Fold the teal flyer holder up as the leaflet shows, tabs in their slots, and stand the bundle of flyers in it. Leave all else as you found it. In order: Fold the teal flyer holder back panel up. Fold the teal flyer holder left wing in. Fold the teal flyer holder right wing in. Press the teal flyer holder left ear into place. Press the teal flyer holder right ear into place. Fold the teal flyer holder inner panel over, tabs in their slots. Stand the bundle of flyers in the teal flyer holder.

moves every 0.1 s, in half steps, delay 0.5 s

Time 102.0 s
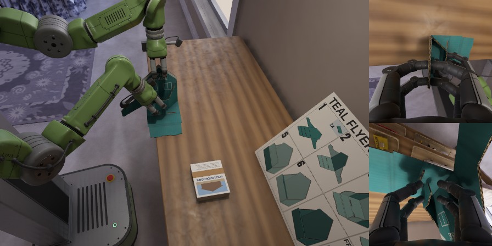C550 R474654397532590528444494583033t518475647i518524647m482524647r482474646e416609311 L478632415503599488515487402000t518505629i518491629m482491629r482506627e403587401

R521498488485470493500
R523498489486470491500r500503500
R525500489486470491500
R526500492486470491500
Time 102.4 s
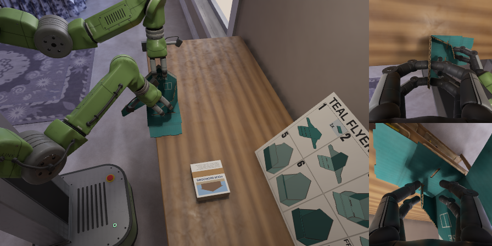C550 R478653393533591525429507571036t518474647i518526647m482526647r482470646e417608311 L478632415503599488515487402000t518505629i518491629m482491629r482506627e403587401

R527500494488470492500
R527500494489472494500
R528498499489474494500r500499500 Lt500486489
R528498503490476492500
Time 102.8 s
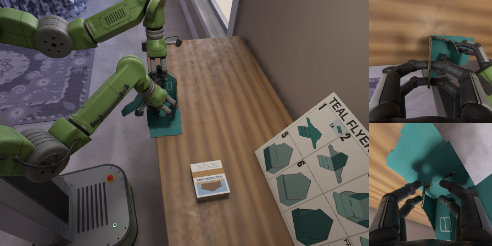C550 R483653390533592522416518551036t518474647i518526647m482526647r482474647e419608313 L478632415503599488515487402000t518505629i518491629m482491629r482506627e403587401

R528500505492478493500 L497508497
R529498508494480494500
R525498508495482496500
R522500505495486496500
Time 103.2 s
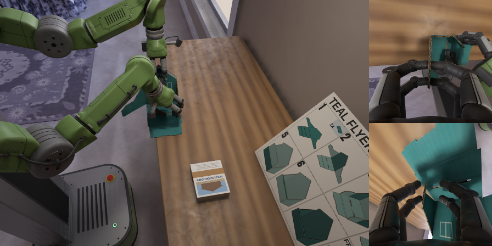C550 R489654389533592521408526529036t518474647i518526647m482526647r482475647e423606316 L478632415503599488515487402000t518505629i518491629m482491629r482506627e403587401

R512500502
hold
hold
R499484496500498500500t500503500i500497500m500497500r500503500
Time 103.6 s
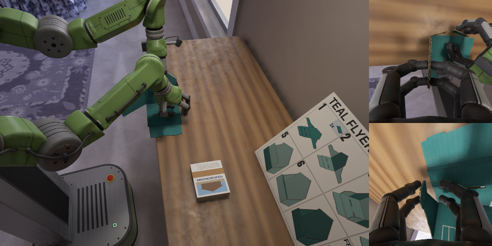C550 R496654391534592522406532512036t518474647i518526647m482526647r482474647e427605319 L478632415503599488515487402000t518505629i518491629m482491629r482506627e403587401

R501468492497494501500t500505500i500495500m500495500r500505500
R501462492497492501500t500505500i500495500m500495500r500505500
R500464494497492501500t500505500i500495500m500495500r500505500
R503468497497490503500t500505500i500495500m500495500r500505500
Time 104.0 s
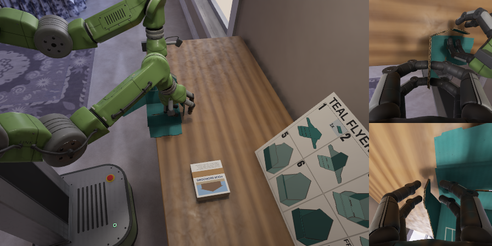C550 R498654391534592521406533507036t518474647i518526647m482526647r482474647e428604320 L478632415503599488515487402000t518505629i518491629m482491629r482506627e403587401

R507474498497488503500t500505500i500495500m500495500r500505500
R518480504495488503500t500505500i500495500m500495500r500505500
R525484508495486503500t500505500i500495500m500495500r500505500
R530490512495484503500t500505500i500495500m500495500r500505500
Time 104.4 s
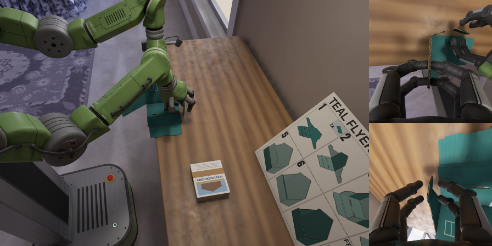C550 R498647390533592522406533502027t518479647i518522647m482522647r482478647e429603320 L478632415503599488515487402000t518505629i518491629m482491629r482506627e403587401

R533496515495484503500t500504500i500495500m500495500r500505500
R537506521496486501500t500502499i500496499m500496499r500504499
R537516527498486499500t500506497i500491496m500491496r500509496
R530522525498486499500t500501499i500498499m500498499r500502499
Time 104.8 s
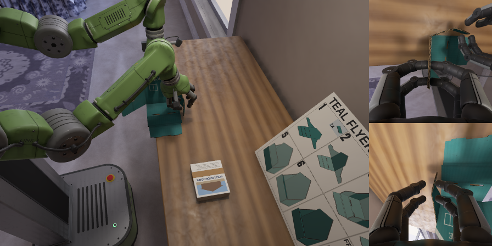C550 R501642390529593522405531492015t518485647i518516647m482516647r482484647e434600324 L478632415503599488515487402000t518505629i518491629m482491629r482506627e403587401

R520522521498488499500t500504499i500494498m500494498r500506498
R510526520498490499500t500507498i500490496m500490496r500510496
R503528516498490499500t500509496i500487494m500487494r500513494
R499530515500492500500t500497502i500504502m500504502r500496502
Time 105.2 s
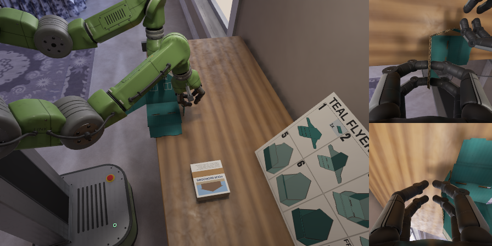C550 R509643395525595521406529480005t518490646i518511646m482510646r482489646e442595330 L478632415503599488515487402000t518505629i518491629m482491629r482506627e403587401

R498528512500494500500r500496502
R498516506500496500500
hold
hold
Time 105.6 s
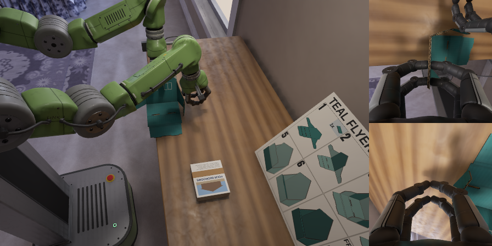C550 R513649400522595521409528471000t518494645i518506644m482506644r482494644e446592334 L478632415503599488515487402000t518505629i518491629m482491629r482506627e403587401

hold
hold
R489500496501500496500
R480502491504500495500
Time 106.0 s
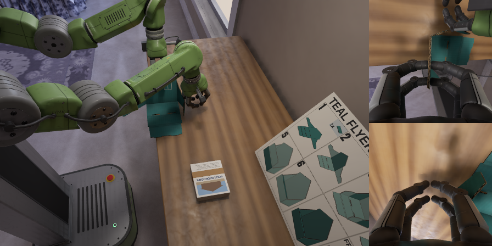C550 R513653402521595522410528467003t519491647i518509646m482510646r482490646e447592335 L478632415503599488515487402000t518505629i518491629m482491629r482506627e403587401

R473502487506502496500 L497506495
R473500485506504496500
R472498482508504496500
R471498480509506497500
R470498482512508496500
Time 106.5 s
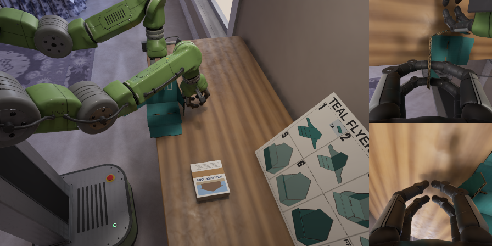C550 R511653402523595523410530467003t519491647i518510646m482510646r482490646e444594333 L478632415503599487515487402000t518505629i518491629m482491629r482506627e403587401

R469500485512508496500
R470502490511508497500m500501501
R472502495511510499500
R472500497511512499500 L499508497
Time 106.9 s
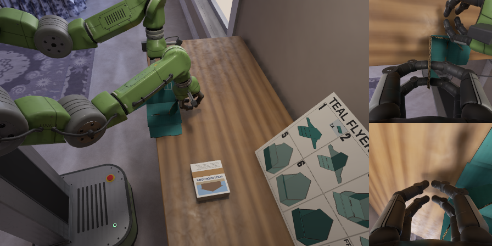C550 R506653398526593527410534472003t519491647i518510646m482510646r482490646e436600326 L478632415503599487515487402000t518505629i518491629m482491629r482506627e403587401

R473500499511512497500
R475500500511512499500
R477502501510512501500
R478500503512512502500
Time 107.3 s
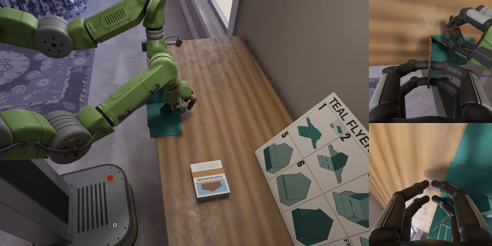C550 R499653396531589533410538481003t519491647i518510646m482510647r482490646e429604319 L478632415503599488515487402000t518505629i518491629m482491629r482506627e403587401

R480502504512512502500m500501500
R480502504510512501500
R482502504510512501500
R482502504509512503500m500501500
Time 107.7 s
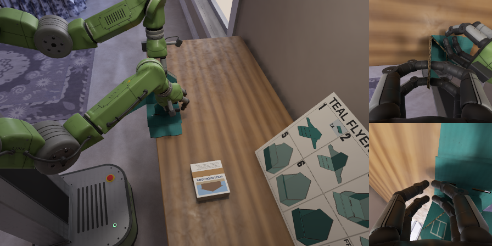C550 R494653396535586537409540492003t519490647i518510646m482510647r482490646e423607315 L478632415503599488515487402000t518505629i518491629m482491629r482506627e403587401

R483502507509510503500 Lt501486488i500520488r500483488
R485500508509510503500
R485502506509510503500m500501500
R487502506508508503500
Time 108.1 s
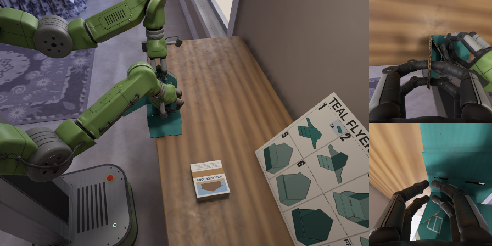C550 R489654397537584540408539504003t519490647i518510646m482510647r482490646e419608312 L478632415503599488515487402000t518505629i518491629m482491629r482506627e404587401

R489502507508508503500
R492500506508508503500
R492500506506506502500
hold
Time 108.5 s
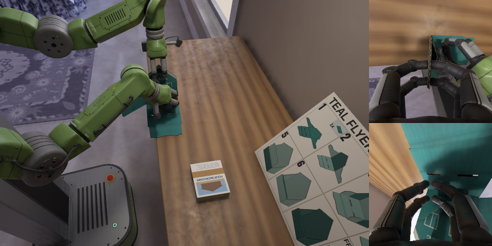C550 R486654399539582543408536515003t519490647i518510646m482510647r482490646e417609310 L478632415503599488515487402000t519505629i518491629m482491629r482506627e404587401

Rm500502500
hold
hold
R504498495496496499500m500502501
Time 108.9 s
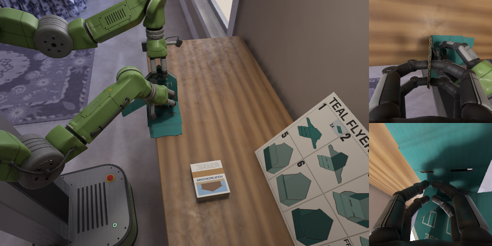C550 R484654400540580545408533522003t519490647i518510646m482510646r482490646e416609309 L478632415503599488515487402000t520505629i518491629m482491629r482506627e404587401

R509498491492492497500
R514498490491488497500
R516496489491488497500
R516496489489488496500
R518498489489488496500
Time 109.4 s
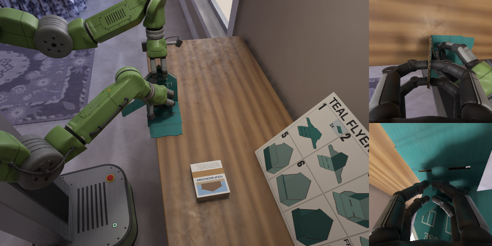C550 R484654401540580545408533521003t519490647i518510646m482510646r482490646e416609309 L478632415503599488515487402000t520505629i518491629m482491629r482506627e404587401

R520498492489486496500m500499500
R523496493487484496500
R525494494486484497500
R527494496486486497500
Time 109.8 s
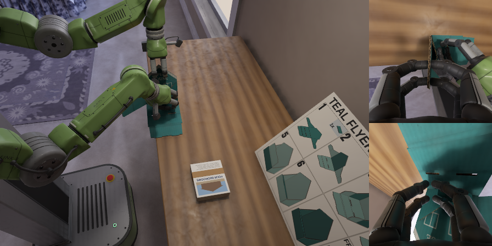C550 R487654398538582542408537510003t519490647i518510646m482511647r482490646e418609311 L478632415503599488515487402000t520505629i518491629m482491629r482506627e404587401

R530494497485484499500
R534492501485484501500
R537490504484486503500
R539484504486488504500
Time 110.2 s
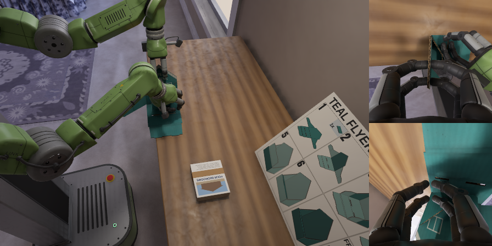C550 R492653396535585539408540496003t519490647i518510646m482510647r482490646e422607314 L478632415503599488515487402000t520505629i518491629m482491629r482506627e404587401

R536468499492502504500
R528454492501516504500
R506450481504522506500
R484454473506524506500
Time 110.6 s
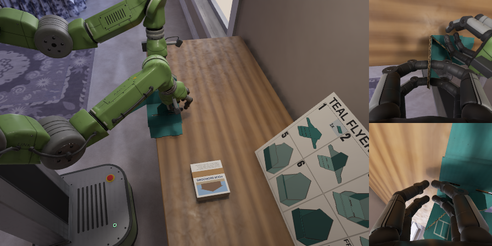C550 R500652397530590533409538481003t519490647i518510646m482510647r482490646e430604321 L478632415503599488515487402000t520505629i518491629m482491629r482506627e404587401

R469468473508524507500
R461482479510522508500
R451490484512522508500 L497506497
R446492486511522510500
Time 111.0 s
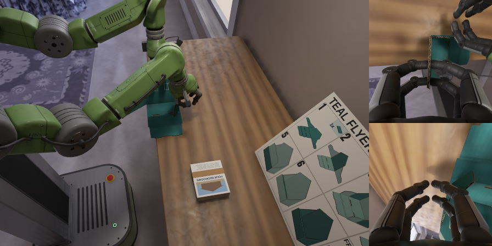C550 R505643395529591529407534487003t519490647i518510646m482510647r482490646e435600324 L478633415503599487515487402000t520505629i518491629m482491629r482506627e403587401

R440496484511520510500 L497508497
R436498483511520510500
R434498482511520510500
R436500483511520510500
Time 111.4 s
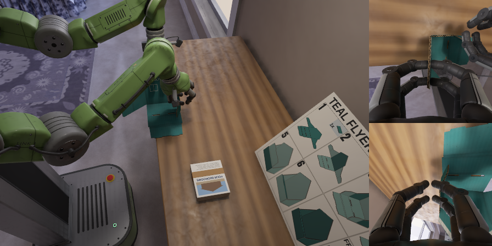C550 R497638390530590531405529507003t519490647i518510646m482510647r482490646e428603318 L478632415503599487515487402000t520505629i518491629m482491629r482506627e404587401

R437500486511520510500
R436500489513518513500 Lt498486488i501520488m501521486r501483488
R435500498513518513500 Li501520488m501521486r501483488
R432500507512516515500 Li501520488m501521486r501483488
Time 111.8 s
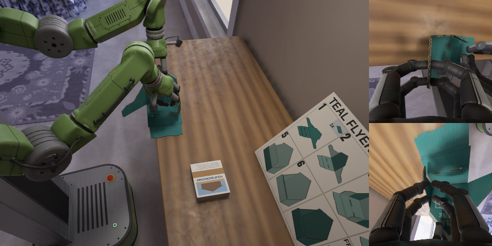C550 R483637387528590534405521524003t519490647i518510646m482510647r482490646e419606310 L478633415503599487515487402000t520505629i518491629m482491629r482506627e404587401

R432500515512516515500 Li501520488m501521486r501483488
R432500522513516513500 Li501520488m501521486r501483488
R437500523511516512500 Li501520488m501521486r501483488
R443500525511514512500
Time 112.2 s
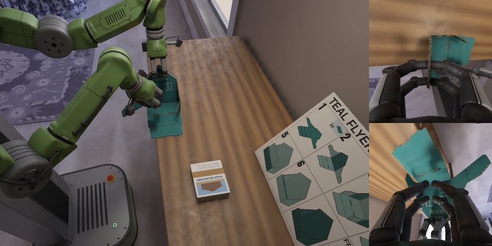C550 R469637385526588539409510539003t519490647i518510646m482510647r482490646e411608301 L478633415503599488515487402000t517505628i518491629m482491629r482506627e404587401

R444506534509510509500
R448512542504506506500
R451518545503504503500
R458524543503504503500
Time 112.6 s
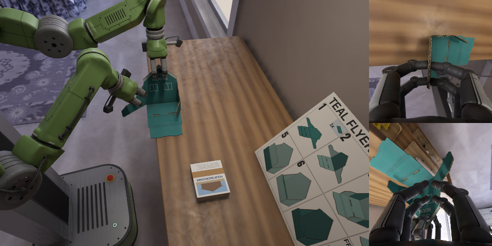C550 R454637390523587543414498551003t519490647i518510646m482510647r482490646e408608297 L478633415503599488515487402000t517505629i518491629m482491629r482506627e404587401

R468526534503504503500
R479530520503504503500
R491534509
R497538501
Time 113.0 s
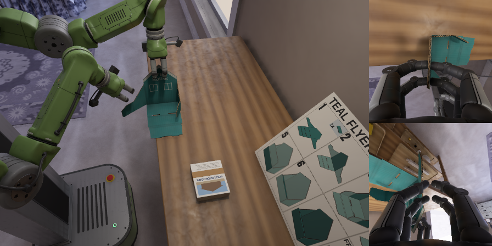C550 R443640399522586545418492556003t519490647i518510646m482510647r482490646e409609298 L478633415503599488515487402000t517505629i518491629m482491629r482506627e404587401

R501542498
R501542498
R499526497
R499508497
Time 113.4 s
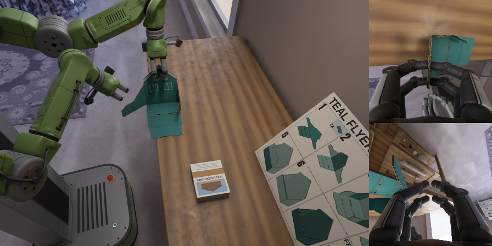C550 R438647404522586546420489559003t519490647i518510646m482510647r482490646e409610300 L478633415503599487515487402000t517505628i518491629m482491629r482506627e404587401

hold
hold
hold
R507500492
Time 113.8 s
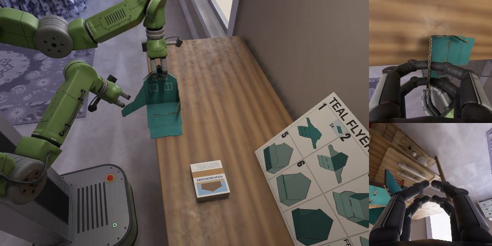C550 R438655404522586546420489559003t519490647i518510646m482510647r482490646e409611299 L478633415503599487515487402000t517505629i518491629m482491629r482506627e404587401

R516502484
R517500480500498500500
R515500480497496497500
R516498478493496496500
R516498476494494494500
R516496476492492493500
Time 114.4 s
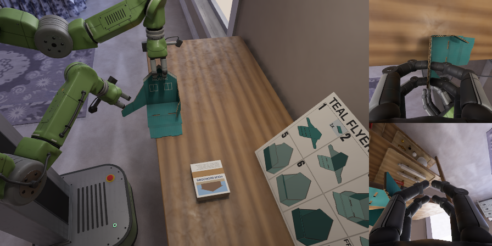C550 R439655403522586546420489558003t519490647i518510646m482510647r482490646e408611298 L478633415503599487515487402000t517505628i518491629m482491629r482506627e404587401

R514496477492492493500
R515498480492492493500
R516500484490490492500
R515498486490490492500
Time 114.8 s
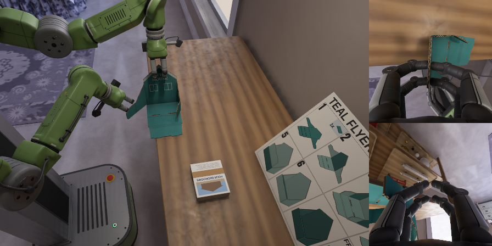C550 R443655399522587544418492556003t519490647i518510646m482510647r482490646e408610296 L478633415503599487515487402000t517505629i518491629m482491629r482506627e404587401

R517498487492490491500
R517498487492488491500
R518498489490488492500
R520498492490488492500r500499501
